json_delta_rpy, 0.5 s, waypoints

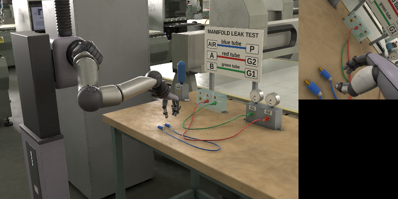R 342 -352 64, 0 1 -100, 100 4 0, 30, tips 13 18 104, 20 61 105, 5 60 105, -8 34 55. Base. Camera -577 -1492 569, 56 78 -29, 81 -59 -4

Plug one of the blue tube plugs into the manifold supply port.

{"arm": {"position": {"x": 1.5, "y": 13.9, "z": -53.1}, "rotation": {"roll": 0.1, "pitch": 0.0, "yaw": 0.5}, "thumb": {"thumb_x": -0.1, "thumb_y": 0.1, "thumb_z": 0.0}, "index": {"index_x": 0.1, "index_y": 0.8, "index_z": 0.2}, "middle": {"middle_x": 0.0, "middle_y": -0.1, "middle_z": 0.0}, "ring": {"ring_x": 0.0, "ring_y": 0.0, "ring_z": 0.1}}}
